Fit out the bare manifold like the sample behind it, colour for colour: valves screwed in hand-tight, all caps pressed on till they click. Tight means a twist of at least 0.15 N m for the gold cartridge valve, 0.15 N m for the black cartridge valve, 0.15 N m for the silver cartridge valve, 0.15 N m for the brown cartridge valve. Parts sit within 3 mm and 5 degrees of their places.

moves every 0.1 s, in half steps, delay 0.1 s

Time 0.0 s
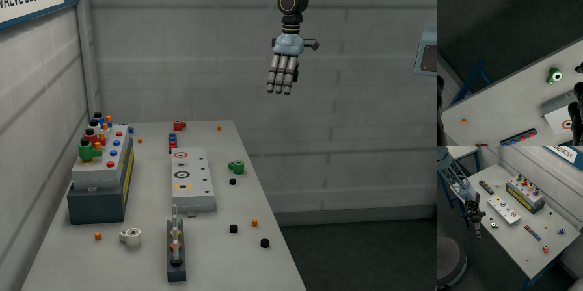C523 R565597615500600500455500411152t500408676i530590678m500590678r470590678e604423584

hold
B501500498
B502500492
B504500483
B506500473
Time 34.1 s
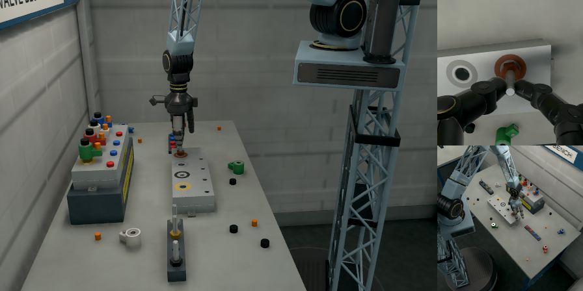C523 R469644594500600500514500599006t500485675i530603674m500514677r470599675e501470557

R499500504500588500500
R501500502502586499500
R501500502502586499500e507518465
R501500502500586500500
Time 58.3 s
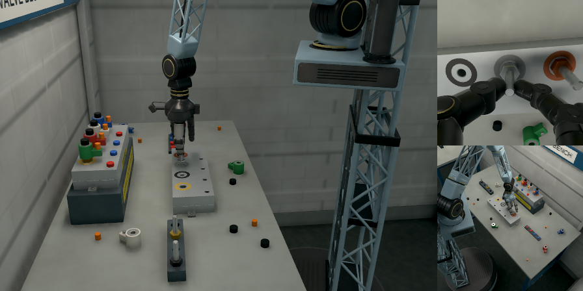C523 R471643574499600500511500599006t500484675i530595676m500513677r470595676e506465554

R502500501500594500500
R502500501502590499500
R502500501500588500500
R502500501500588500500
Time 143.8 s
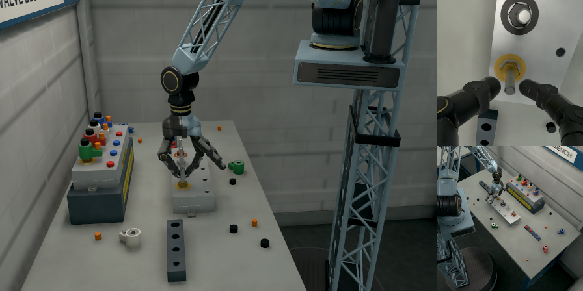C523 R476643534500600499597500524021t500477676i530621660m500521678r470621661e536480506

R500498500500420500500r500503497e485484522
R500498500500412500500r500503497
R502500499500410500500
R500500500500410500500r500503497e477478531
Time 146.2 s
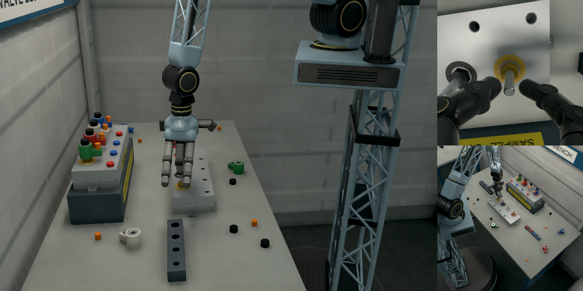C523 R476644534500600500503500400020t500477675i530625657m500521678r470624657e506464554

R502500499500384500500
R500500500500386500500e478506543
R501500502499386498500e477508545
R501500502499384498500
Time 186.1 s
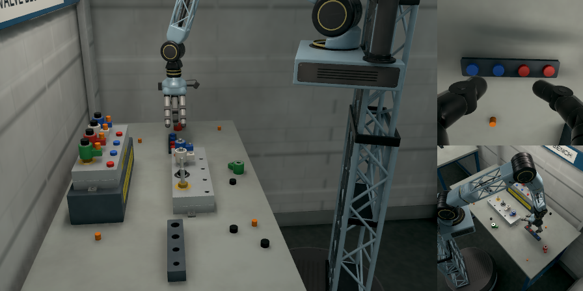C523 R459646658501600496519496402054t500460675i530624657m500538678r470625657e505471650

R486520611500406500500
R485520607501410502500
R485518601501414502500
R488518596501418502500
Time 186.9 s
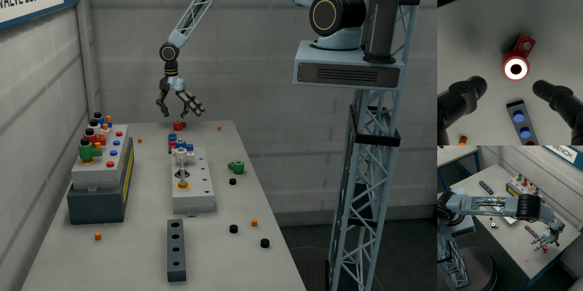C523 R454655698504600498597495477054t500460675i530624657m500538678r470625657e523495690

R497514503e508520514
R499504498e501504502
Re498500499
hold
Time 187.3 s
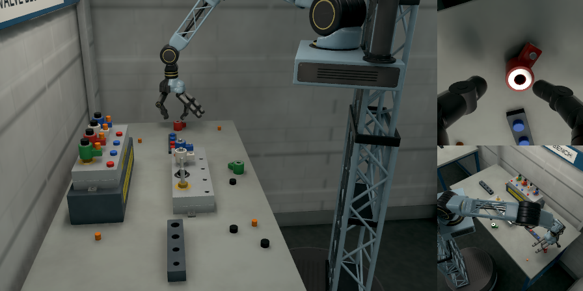C523 R454658699504600499598496480054t500460675i530624657m500538678r470625657e526500694

R500500500500496500500
R506502498500484500500e511508512
R512504497500472500500e522510519
R517508495500466500500e538526535
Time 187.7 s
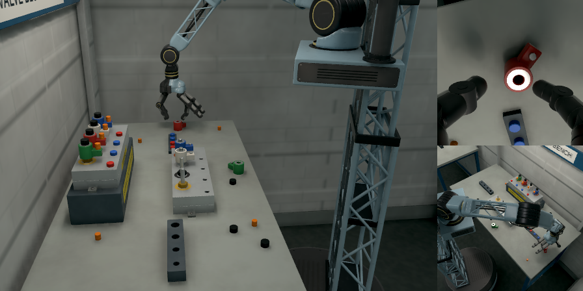C523 R454658698504600499599496487054t500460675i530624657m500538678r470625657e527501695

R516512498500468500500e561558558
R512520499500476500500e566580563
R505524505500484500500e554580550
R501524502e525554524
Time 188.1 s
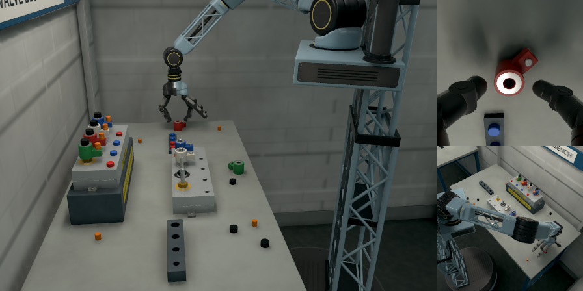C523 R457661698504600500600496508055t500460675i530624657m500538678r470625657e537511705

R499522498t500501500m500499500e506530509
R501518496t500505500m500495500e498512501
R501512498t500508500m500492500
R500504500501500502500t500511500m500489500
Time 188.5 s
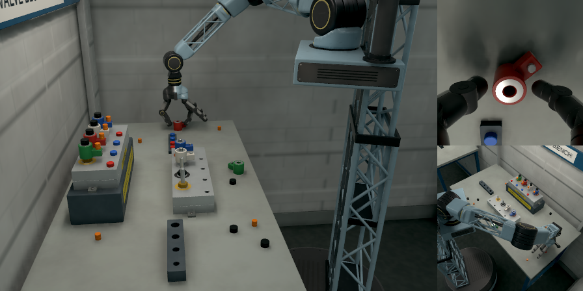C523 R457665698505600500599495510050t500462676i530624657m500535678r470625657e541519708

R500500500t500504500m500498500
Rt500506499i500499502m500491498r500497502
Rt500512496i500497503m500481493r500493506
Rt500520493i500493506m500469488r500493506
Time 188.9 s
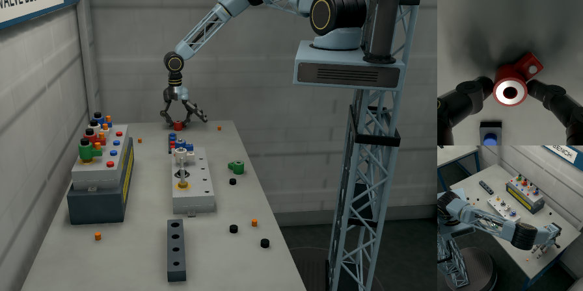C523 R457666698504600500599496510037t500468675i530624657m500528677r470623658e541519708

Rt500520493i500493506m500470488r500492506
Rt500521493i500492506m500470488r500492506
Ri500492506r500492506
Rt500521493i500492506r500492505
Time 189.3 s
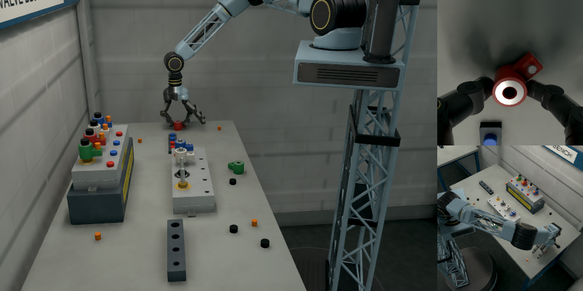C523 R457666698504600500599496510034t500470675i530616664m500527677r470614666e541519708

R499496498i500492505r500492505
Ri500492505r500492505
Ri500492505r500492505
Ri500492505r500492504
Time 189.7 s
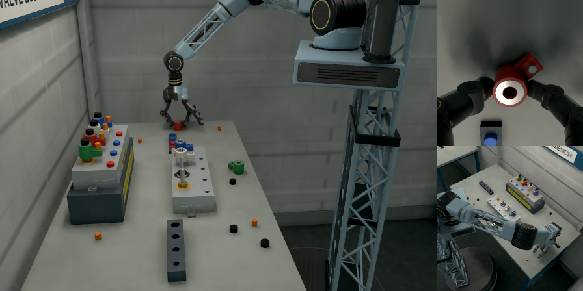C523 R457665698504600500599496510033t500470675i530606670m500527677r470605672e541519708

Ri500492504
R500488500
R501472498500502500500r500496501
R502452485500506500500i500497501
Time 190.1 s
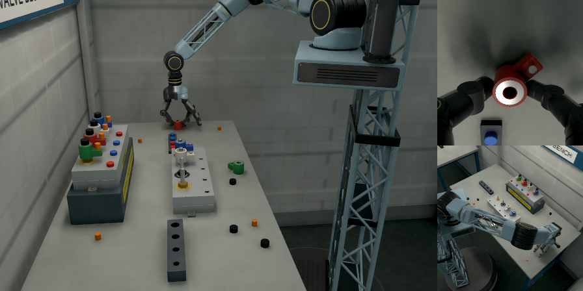C523 R457664698504600500599496510033t500470675i530597675m500527677r470597675e541519708

R506436461500510500500e506444492
R507432426500514500500e498436484
R513440391499518498500e482430472
R515450368499520498500e470436464
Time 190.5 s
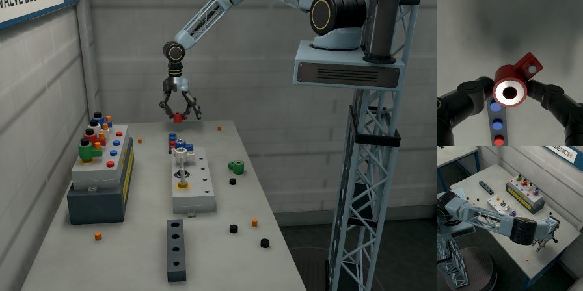C523 R459652687503600500600497501033t500470675i530595676m500527677r470594676e542508707

R515458362499520498500e465442460
R517464359499520498500e459448455
R515464360499520498500e456452450
R514464358499520498500e453454446
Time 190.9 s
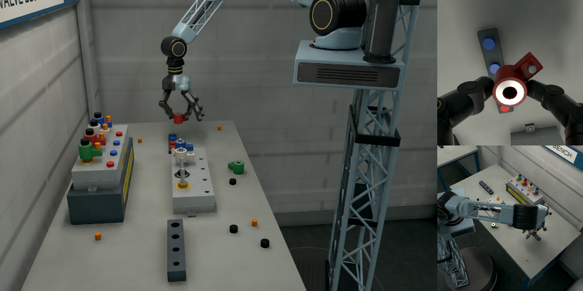C523 R462643658504600500599497486033t500470675i530595676m500527677r470594676e534494698

R517464359498520499500e452458442
R517466359498520499500e451462438
R517470359498520499500e450466435
R515470360500520500500e446470429
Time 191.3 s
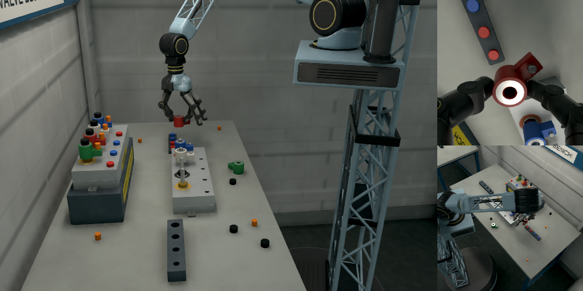C523 R465636628504600499596496472033t500470675i530595676m500527677r470594676e524485685

R513468360500520500500e448474427
R515468362498520499500e449476424
R518470365498520499500e453476421
R518470365500520500500e453478417
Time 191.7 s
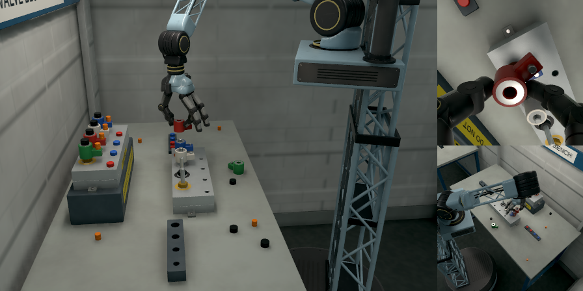C523 R468630599503600498590496457033t500470675i530595676m500527677r470594676e513478669

R518470363500520500500
R518476365498518499500
R515486370498518499500e456498412
R513504391500516500500e456512420
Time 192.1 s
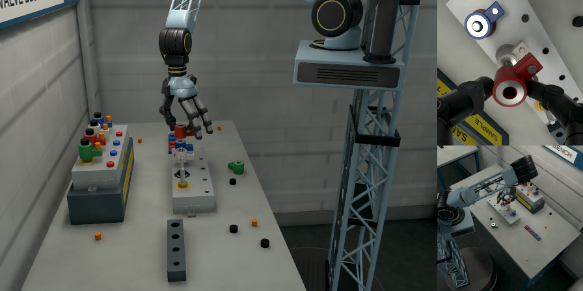C523 R472624571503600498583496445033t500470675i530595676m500527677r470594676e503474650

R509524417500512500500
R507534448498508501500
R505534478
R501522498498502501500
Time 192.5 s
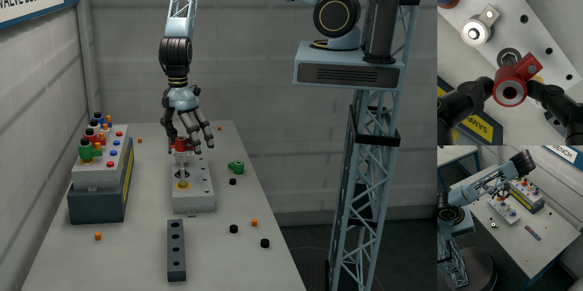C523 R474630555503600498578496438033t500470675i530595676m500527677r470594676e494478636

R501508502
hold
R500500500
hold
R500502500
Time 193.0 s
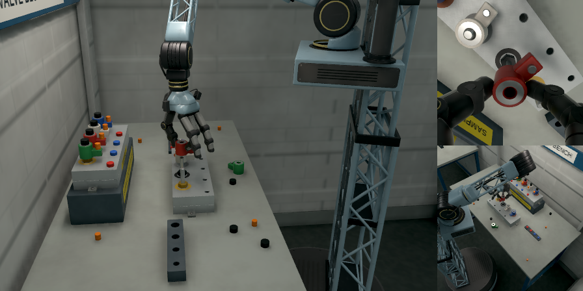C523 R474632555503600497578496438033t500470675i530595676m500527677r470594676e493479635

R502506499500502500500
R501508498
R499510498
R500510500
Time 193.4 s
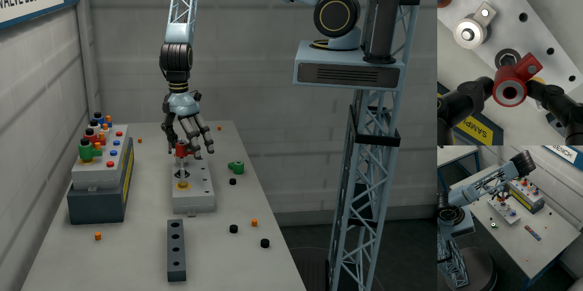C523 R474633555503600497577496437033t500470675i530595676m500527677r470594676e492480634

R500510500
R500510500
R502510499
R501510502
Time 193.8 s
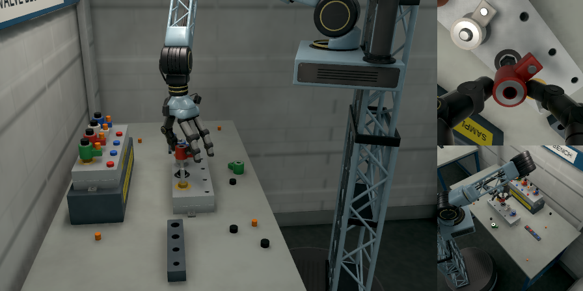C523 R474636554503600497577496437033t500470675i530595676m500527677r470594676e491482633

R501510502
R501510502
R501510502
R501512502
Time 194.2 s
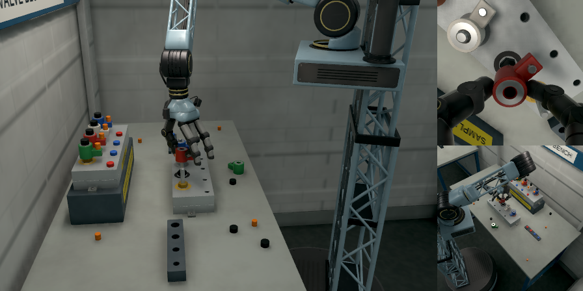C523 R474638555503600497577496437033t500470675i530595676m500527677r470594676e490483633

R502512501
R502512501
R502512501e494514502
R502512501
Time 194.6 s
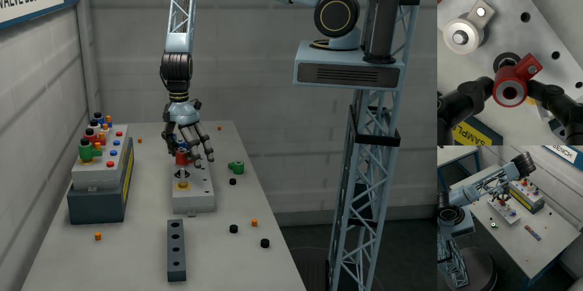C523 R474640554503600497577496437033t500470675i530595676m500527677r470594676e489485632

R501512502
R502514501
R502514501
R503512503
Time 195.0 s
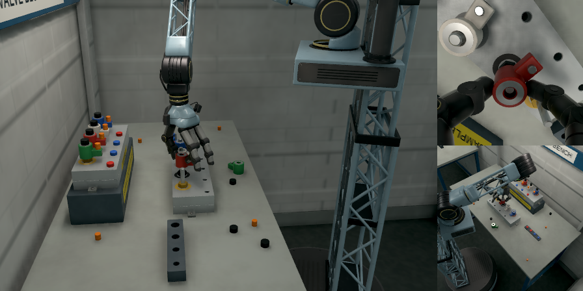C523 R474643554502600497577496437033t500470675i530595676m500527677r470594676e488487632

R503512503
R502512501
R502512501
R503510503
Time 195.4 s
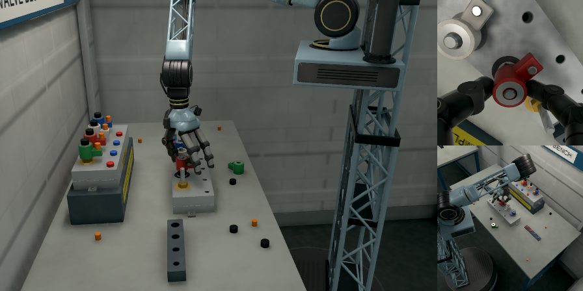C523 R474646554503600497577496437033t500470675i530595676m500527677r470594676e487489631

R503510503
hold
hold
R502504501t500518494m500474491
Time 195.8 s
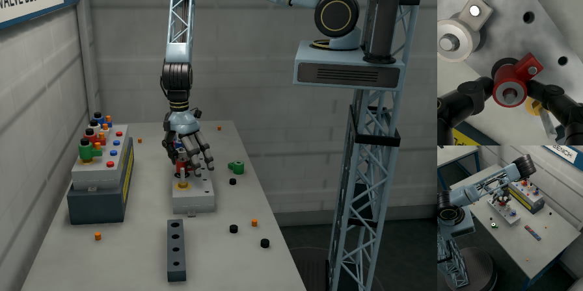C523 R474647554502600497577496437033t500470675i530595676m500527677r470594676e487490630

R501506502t500508498m500489497
Rt500499500m500500501
Rm500501500
R502504501t500499500
Rt500499500m500500499
R500498500t500497500i500504498m500502500r500504498
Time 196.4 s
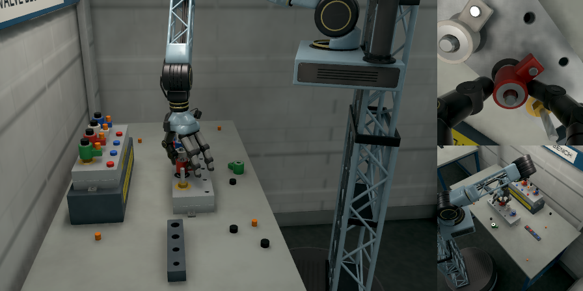C523 R474648554503600497577496437038t500469675i530595676m500529677r470594676e486491630

R500496500t500494500i500510495m500505500r500510495
R500486500t500493501i500519489m500507501r500516492
R502476501t500496501i500520488m500505501r500521488
R502458501502500501500i500518488e514470507
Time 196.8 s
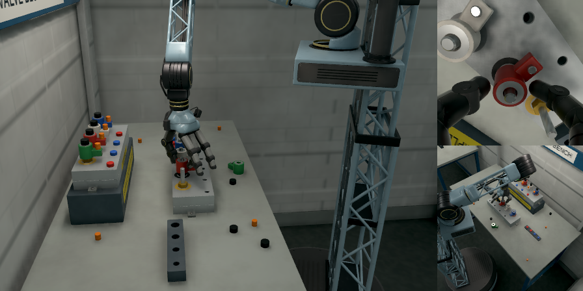C523 R474646554503600497577496437048t500463675i530608669m500535678r470606670e487490630

R500444500i500512491r500513490
R499440498503500503500r500508493
R501446498503500503500i500503497r500506495
R501458498i500502498
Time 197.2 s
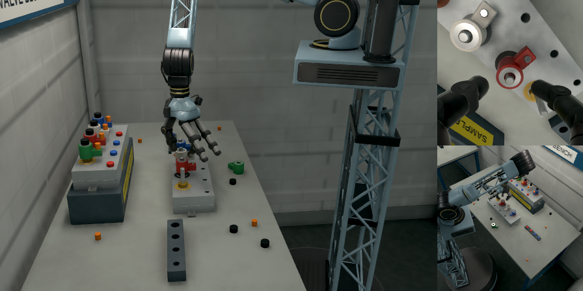C523 R474635554501600499578499437050t500462676i530622659m500536678r470622659e491481631

R501472502502500499500i500503497
R499486502i500504496
hold
hold
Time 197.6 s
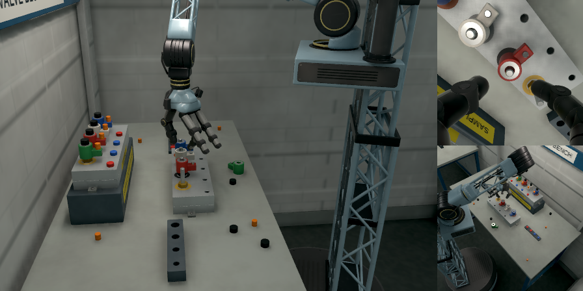C523 R474630555500600500578500437050t500462676i530622660m500536678r470624657e494476631

Ri500504496
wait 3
R501502502
hold
hold
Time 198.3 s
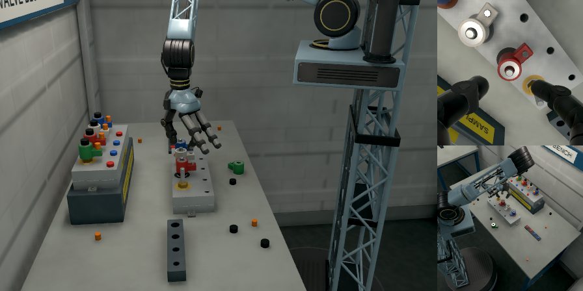C523 R474630555500600500578500437050t500462676i530622660m500536678r470624657e493476631

hold
R500500500
Re496500501
R500502500e491498498
Re486494493
Re485490491
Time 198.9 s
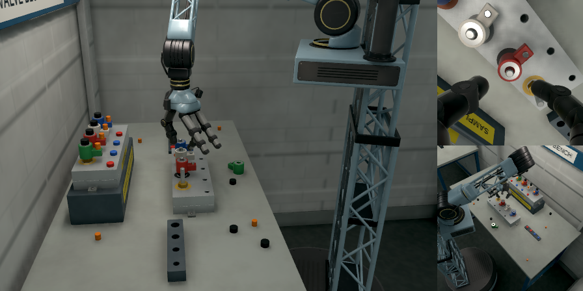C523 R474630555500600500578500437050t500462676i530622660m500536678r470624657e493476631

R500500500501500502500e483488492
Re483490492
R500498500e485488491
Re488490493
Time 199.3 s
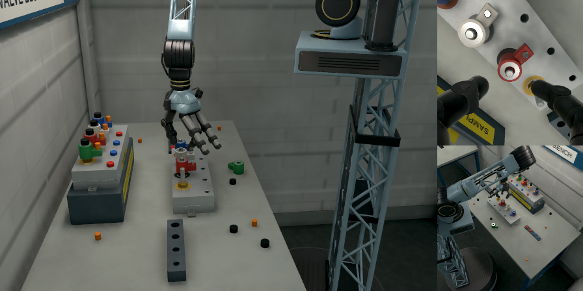C523 R474630555500600500578500437050t500462676i530622660m500536678r470624657e489474629

Re490492494
R500498500
hold
hold
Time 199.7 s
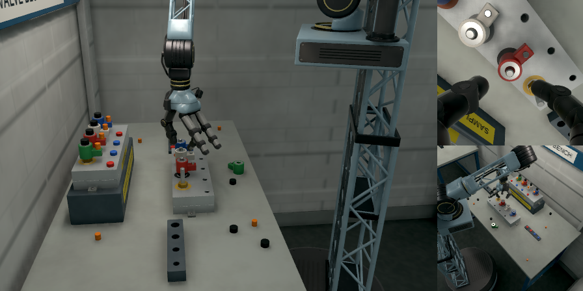C523 R474630555500600500578500437050t500462676i530622660m500536678r470624657e487473628

R513504509500496500500t500498500m500502500
R528512520500492500500
R547522535499484498500
R564528545498476499500
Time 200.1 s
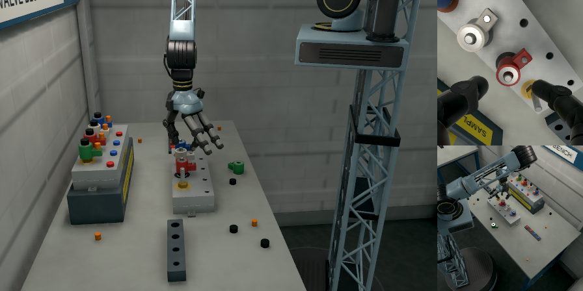C523 R477632556500600500579500439052t500461676i530622660m500537678r470624657e487472629

R583536557498466499500t500499500e502512531
R598542565499460498500e499522537
R608546573499458496500e501530543
R609544577499458496500e504538547
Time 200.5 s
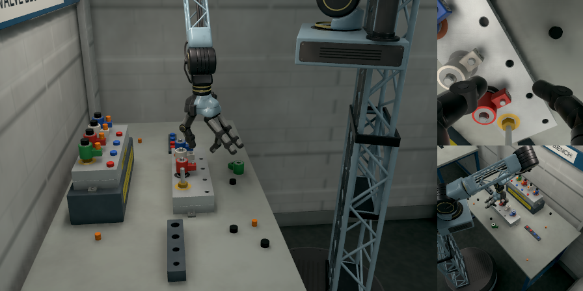C523 R493639568501600499591499459054t500460676i530622660m500538678r470624657e488475635

R607542575499460498500e504544553
R597540570499464498500e504552553
R579540556501470498500e500552546
R556536541501476498500
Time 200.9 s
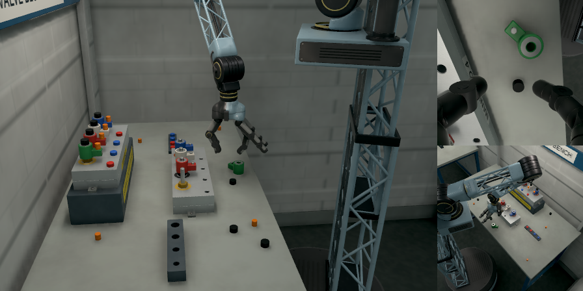C523 R515648583503600499599497487054t500460676i530622660m500538678r470624657e489484646

R531534523501484498500
R513530509
R502518501500498500500
hold
